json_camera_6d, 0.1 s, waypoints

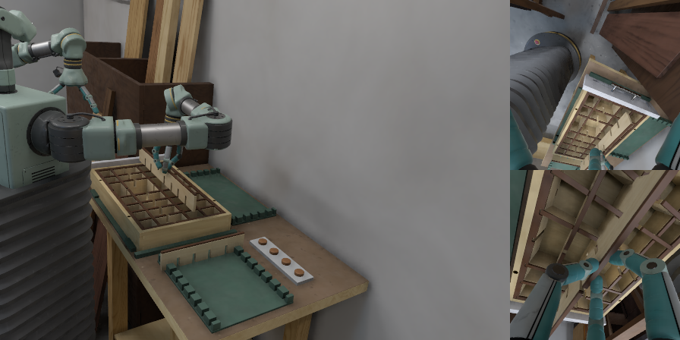R -301 -10 1494, -20 93 30, -81 1 -59, 21, tips 0 -3 145, 22 15 147, -22 15 146. L -660 -225 1607, -10 93 36, 0 -37 93, 142, tips 0 109 127, 95 -55 129, -95 -55 129. Base. Camera 715, 11 -92 -37
{"right": {"position": [-0.301, -0.010, 1.494], "rotation": [0.556, 0.362, -0.748, -0.806, 0.013, -0.592], "gripper": 0.021, "thumb": [0.000, -0.003, 0.145], "index": [0.022, 0.015, 0.147], "middle": [-0.022, 0.015, 0.146]}, "left": {"position": [-0.660, -0.225, 1.607], "rotation": [-0.995, -0.095, -0.038, -0.001, -0.366, 0.931], "gripper": 0.142, "thumb": [0.000, 0.109, 0.127], "index": [0.095, -0.055, 0.129], "middle": [-0.095, -0.055, 0.129]}, "base": [0.000, 0.000, 0.000]}

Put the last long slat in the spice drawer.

{"right": {"position": [-0.345, 0.000, 1.467], "rotation": [0.556, 0.361, -0.748, -0.800, -0.010, -0.600], "gripper": 0.018, "thumb": [0.000, 0.012, 0.135], "index": [0.019, 0.001, 0.143], "middle": [-0.020, 0.001, 0.143]}, "left": {"position": [-0.659, -0.225, 1.607], "rotation": [-0.994, -0.091, -0.053, -0.016, -0.371, 0.928], "gripper": 0.142, "thumb": [0.000, 0.109, 0.127], "index": [0.096, -0.055, 0.128], "middle": [-0.096, -0.055, 0.128]}, "base": [0.000, 0.000, 0.000]}
